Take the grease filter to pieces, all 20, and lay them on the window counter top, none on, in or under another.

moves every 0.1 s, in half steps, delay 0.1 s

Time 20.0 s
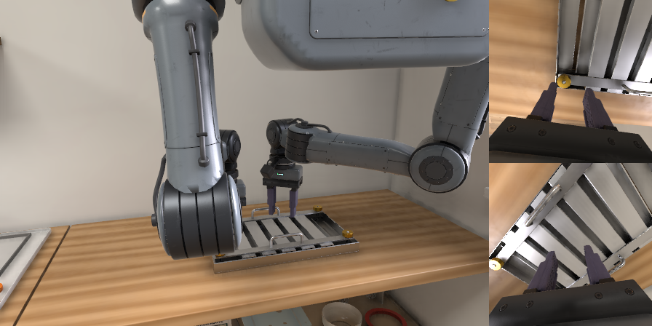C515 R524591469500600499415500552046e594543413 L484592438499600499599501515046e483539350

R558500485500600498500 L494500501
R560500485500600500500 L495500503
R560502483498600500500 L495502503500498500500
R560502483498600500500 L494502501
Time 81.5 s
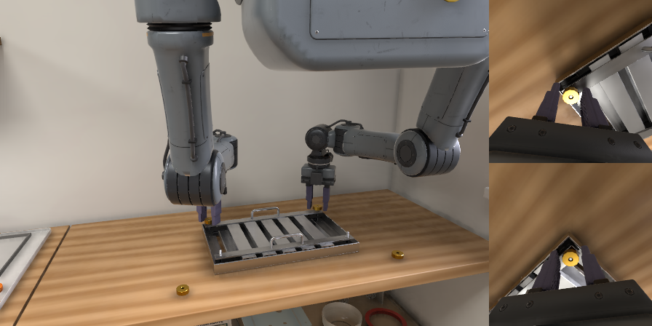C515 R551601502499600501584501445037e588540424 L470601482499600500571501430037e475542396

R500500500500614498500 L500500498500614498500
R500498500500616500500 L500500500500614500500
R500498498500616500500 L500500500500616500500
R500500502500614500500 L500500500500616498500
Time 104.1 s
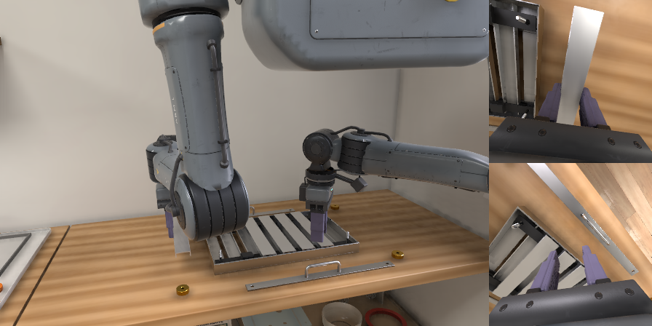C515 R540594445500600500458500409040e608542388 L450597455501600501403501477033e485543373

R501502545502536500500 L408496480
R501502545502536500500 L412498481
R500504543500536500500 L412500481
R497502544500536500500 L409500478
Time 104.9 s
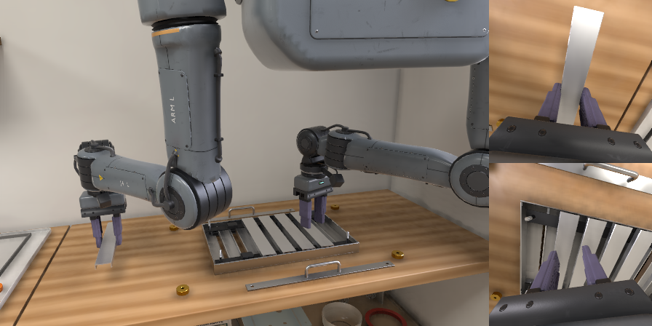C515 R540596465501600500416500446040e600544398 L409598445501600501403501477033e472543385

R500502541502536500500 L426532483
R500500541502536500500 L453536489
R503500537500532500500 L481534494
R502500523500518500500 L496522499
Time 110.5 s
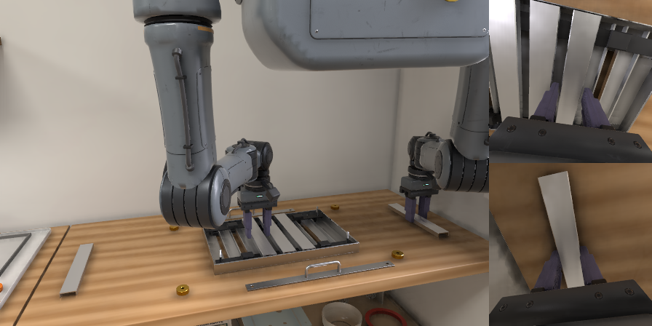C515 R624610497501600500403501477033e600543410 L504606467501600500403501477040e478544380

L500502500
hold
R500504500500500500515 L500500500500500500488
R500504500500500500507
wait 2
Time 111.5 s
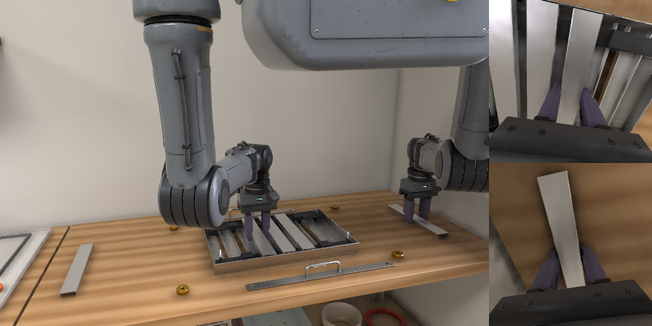C515 R623611497501600500403501477040e601543410 L504606467501600500403501477034e478544380

R500488500 L500488500500500500490
R498466500 L498468500
R486450497 L483458495
R467446493 L456460487
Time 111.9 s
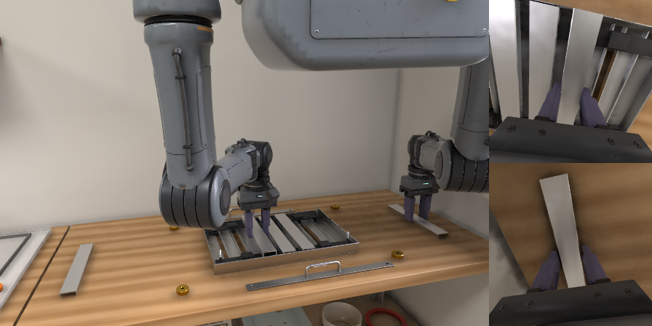C515 R623606497501600500403501477040e600543409 L504602467501600501403501477033e479544379

R443456487 L426472481e512500470
R423472479 L406486479
R413484477 L398496478
R409490476 L398500478
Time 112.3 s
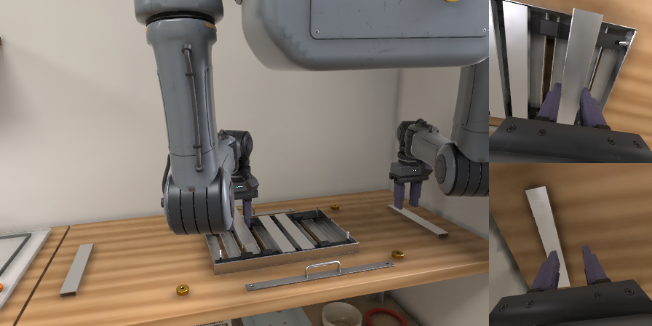C515 R609597493501600500403501477040e598544402 L486597463501600501403501477033e481544372

R407496476 L402500479
R403502475 L404498479
R401504472 L403498477
R403500475500498502500 L403498475
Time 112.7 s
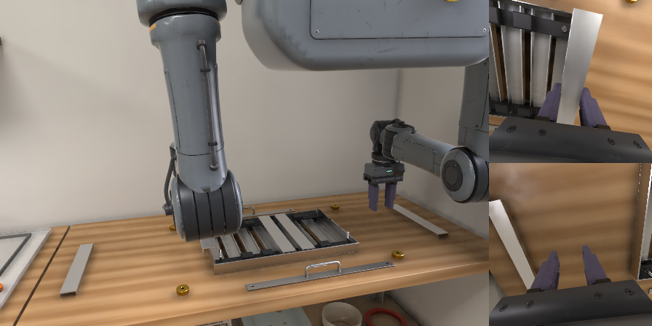C515 R588597488502600500403501477040e599544397 L464597458501600501403501477033e484543370

R405500477 L403500475
R405500477 L404502479
R404500479 L403502483
R404498481 L404502481
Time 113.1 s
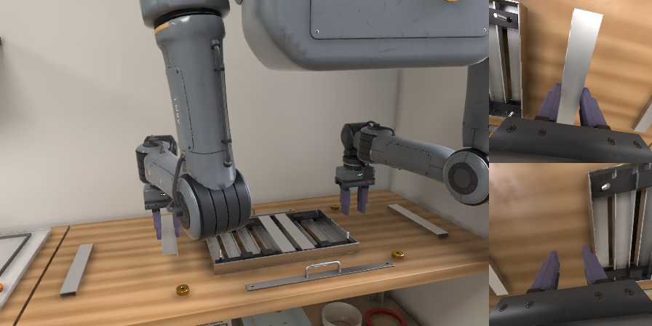C515 R567597482501600500403501476040e600544398 L443597453501600501403501477033e484544375

R402498479 L403504477
R403496477 L401510474
R405498475 L405516477
R407498477 L412524483
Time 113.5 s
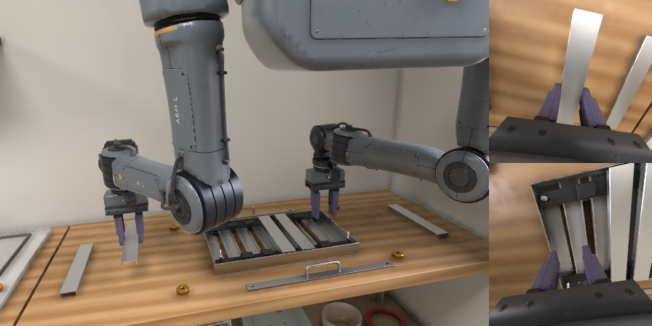C515 R545596477501600500403501476040e597544404 L421599448501600500403501477033e478544381

R420498480 L433532487
R438500484 L461536490
R462502486 L485530495
R485500495
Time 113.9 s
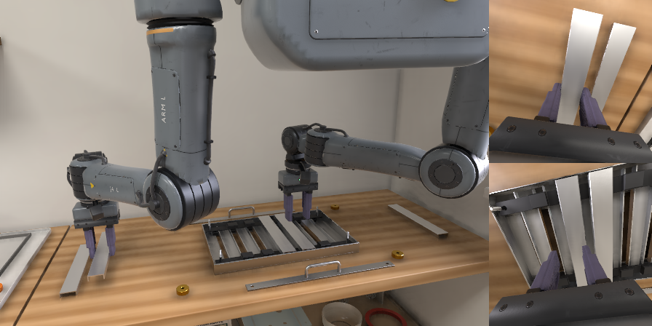C515 R529596473501600500403501476040e592543408 L409606445501600500403501477033e471544382

L500502500
hold
hold
R500514500 L500506500
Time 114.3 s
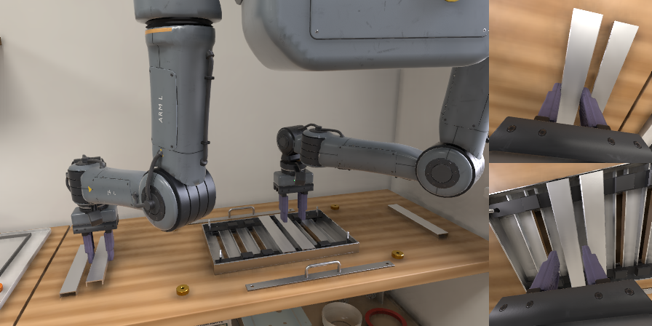C515 R528596473501600500403501476040e592543408 L408607445501600500403501477033e471544381

R500528502 L502512500
R500534500 L502514498
R500534500 L500514500
R500528500 L500512502
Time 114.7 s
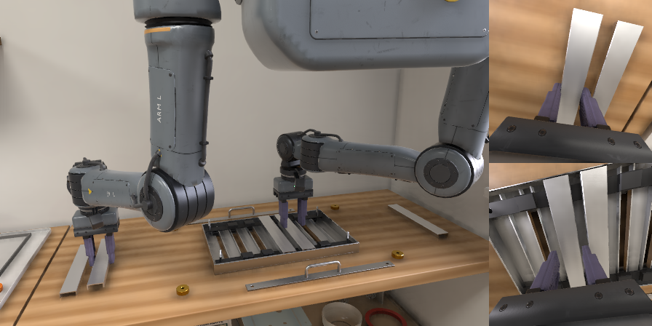C515 R528602473501600500403501476040e591543408 L409610445501600500403501477033e470543381

R498518500 L500508502
R498510500
hold
hold
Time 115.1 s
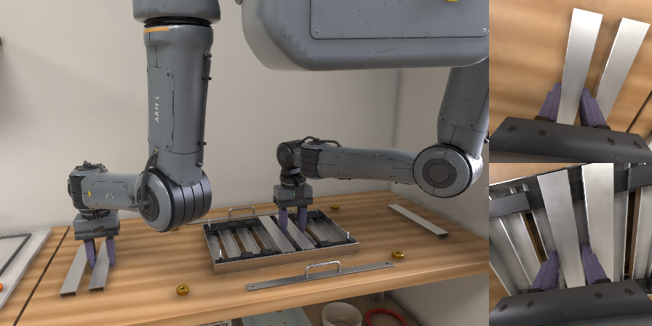C515 R528606473501600500403501476040e590543408 L409611445501600500403501477033e469543380

R502498500500500500488 L500500500500500500514
L500500500500500500507
R500500500
hold
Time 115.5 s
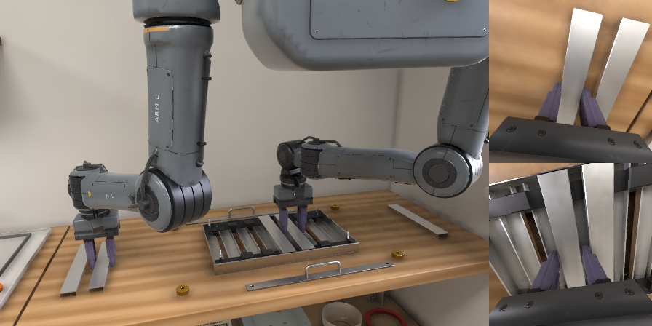C515 R528606473501600500403501476039e590543408 L409611445501600500403501477033e469543380

hold
hold
R500498500 L500496500
R502482500500500500490 L502474500
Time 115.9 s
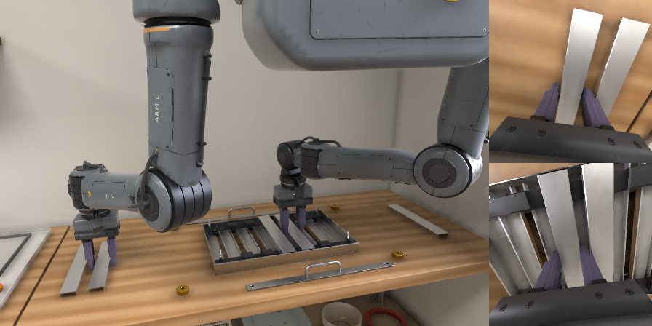C515 R528606473501600500403501476034e590543408 L409611445501600500403501477040e469543381

R506466501 L510450502
R525462509 L535444509
R548468514 L564450517
R572478518 L587468523
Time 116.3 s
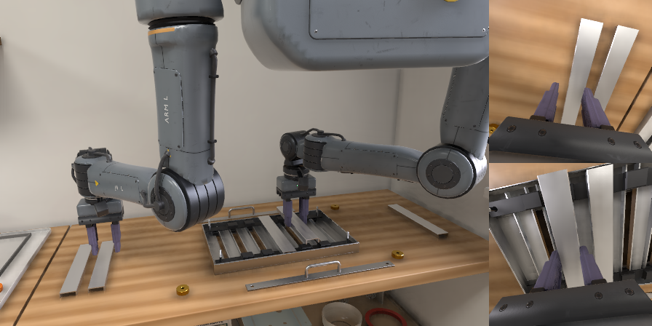C515 R533598475500600500403500476033e593544406 L416599447500600501403501477040e477544381

R584488521 L597482525
R589496522 L603494524
R588500521 L604500521
R588500521 L602502520
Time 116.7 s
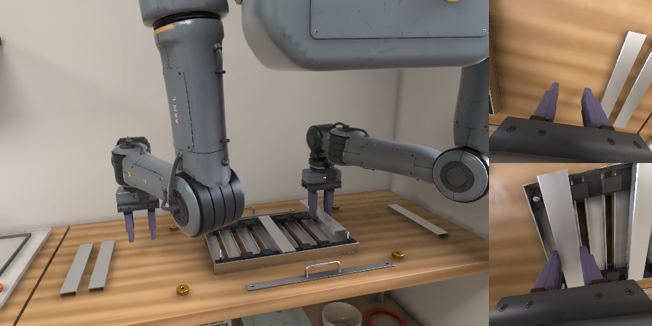C515 R553597479500600500403500476033e598544401 L439597452500600500403500477040e483544374

R588500521 L599500524
R588502519 L600500528
R584500519 L602500528
R586500519 L605498527e497500504
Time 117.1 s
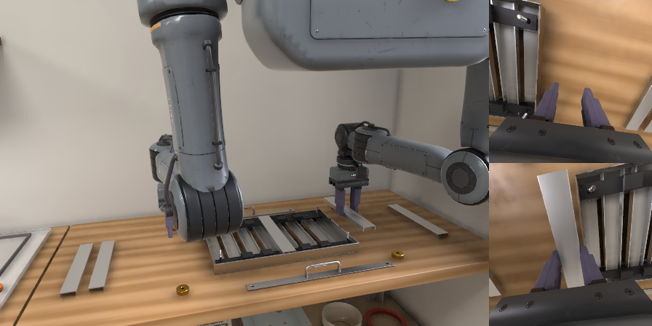C515 R572597484500600500403500476033e599544397 L461597458500600500403500477040e482543370

R589502522 L609500528
R587504523 L609500528
R585504525 L605498527
R584504527 L600498528
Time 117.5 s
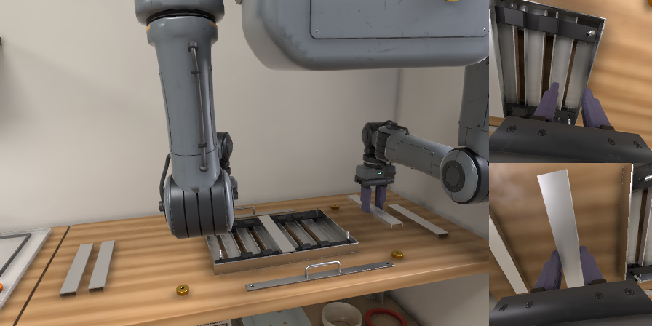C515 R591598488500600500403500476033e597544398 L485597464500600500403500477040e480544374

R587506525 L600498528
R578518519 L602500528
R565530513 L603504526
R539536508 L588504521
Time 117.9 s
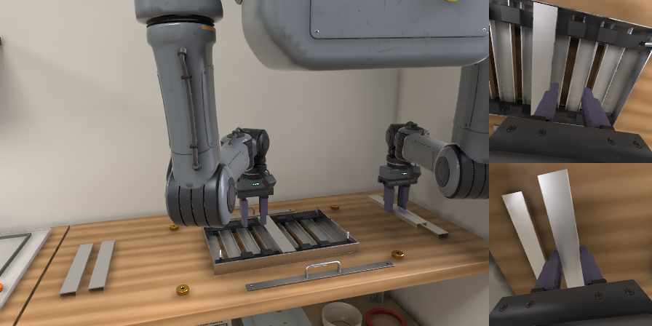C515 R608602493500600500403500476033e597544403 L508597470500600500403500477040e481543383

R515534505 L562500514
R502520500 L531500506
R500504500 L510500502
R500500500
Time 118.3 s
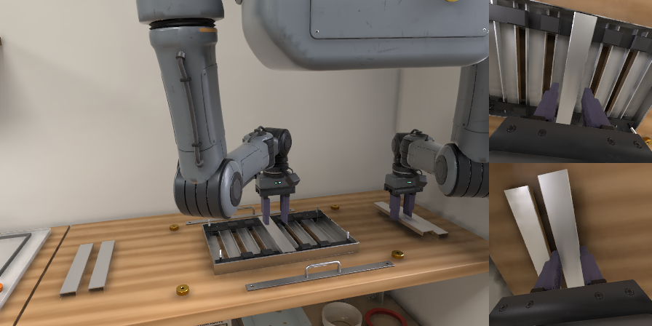C515 R610606493501600500403501476033e598544404 L516597472500600500403500477040e482543387

hold
R500500500 L500502500
R500506500 L500514498
R500514500 L499526494
R498516500 L499530494
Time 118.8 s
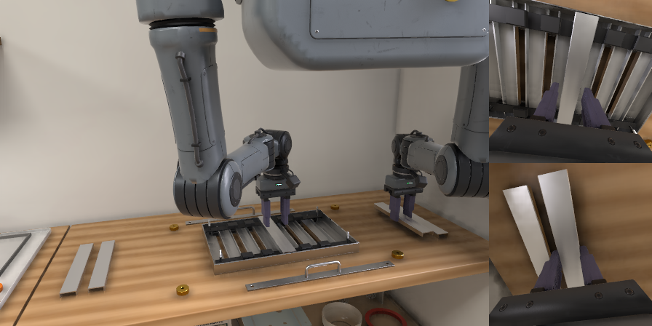C515 R611608493501600500403501476033e598544404 L516600471501600500403501477040e482543387

R498514500 L501532494
R500510500 L502526498
R502506500 L500518498
L500508500
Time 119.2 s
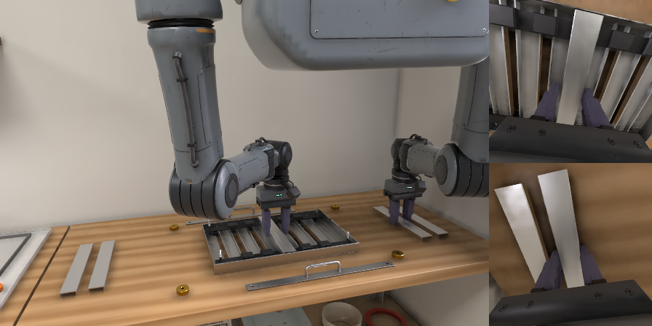C515 R610610493501600500403501476033e598544404 L517606470501600500403501477040e481543387

R500502500
hold
R500502500500500500514 L500500500500502500488
R500502500500500500507
hold
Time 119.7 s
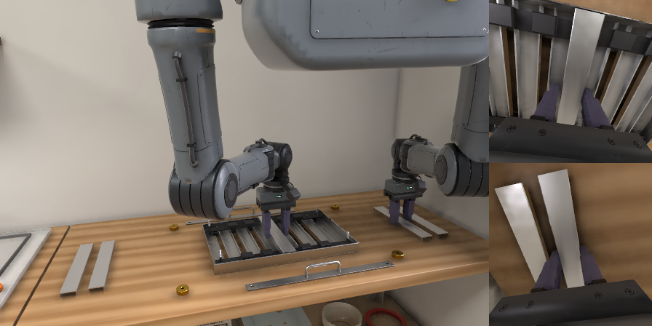C515 R610610493501600500403501476033e598544404 L517606470501600500403501477040e480543387

hold
hold
hold
R500496500 L500496500
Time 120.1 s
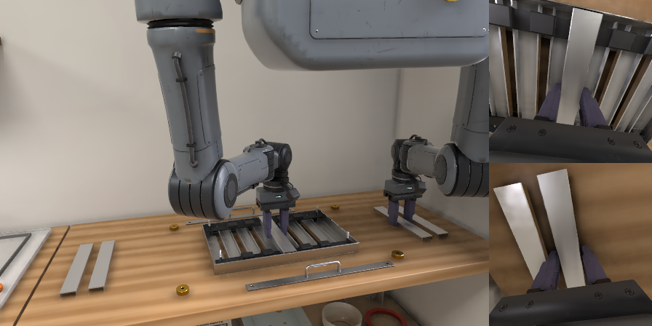C515 R610611493501600500403501476040e598544404 L516606470500600500403501477034e480543387

R498476500 L498478500
R493456496 L490460498500500500490
R475452491 L465458493
R453458481 L439468490
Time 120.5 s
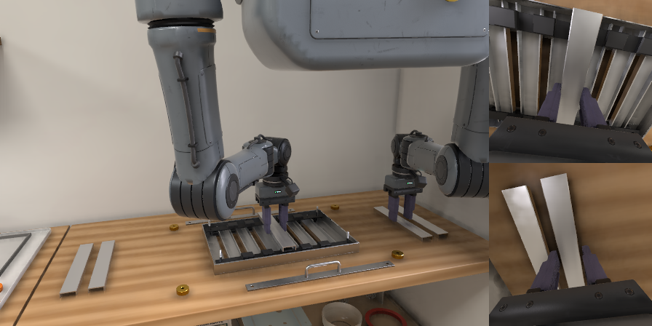C515 R609604493501600500403501476040e598544402 L515600470501600501403501478034e481543385

R431470466 L416482481
R419478455 L407494476
R414486452 L403498475
R413492454 L401498476
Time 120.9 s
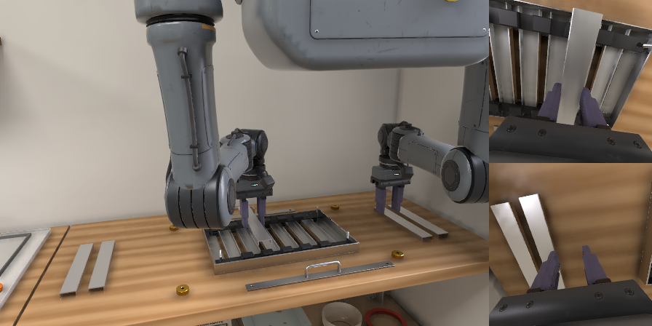C515 R593598485501600500403501476040e599544393 L496597466501600500403501478033e480544375

R415494457 L403496477
R413496456 L405498475
R413500456 L407500477
R413500454 L408502482
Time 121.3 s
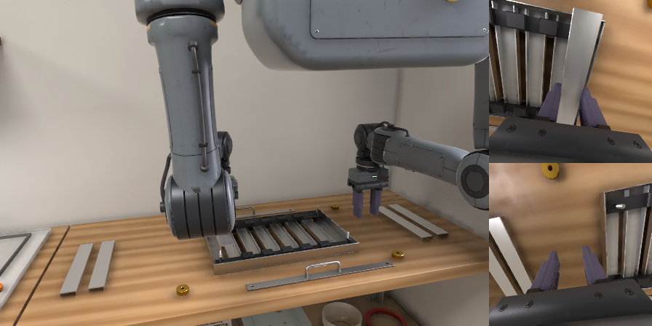C515 R574596475501600500403501476040e603543389 L474597460501600500403501478033e482543370

R415500455 L406502479
R413502454 L402500479
R411502456 L402500479
R411500456 L402500479500498500500
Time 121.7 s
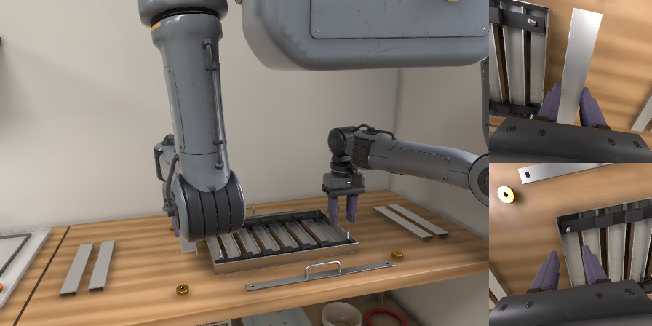C515 R557597466501600500403501476040e606543390 L456597456501600501403501478033e484543371

R411500456 L402504479
R412500458 L404508479
R412498460 L408516480
R414498461 L420528482
